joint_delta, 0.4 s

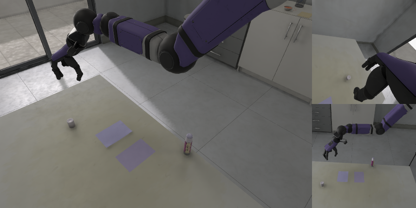R joints 60 31 67 -37 -61 9, 417 -484 319, -1 1 -100, 86 -51 -1, 62, tips 15 9 121, 24 86 123, 6 86 123, -8 31 78, -18 32 71. Torso joints 520. Base. Camera 309 236 771, -23 -71 -67, -95 31 0

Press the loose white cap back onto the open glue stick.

R425593375783523422496t500501500i500499500m501499500r500500500l500500501 B500500500
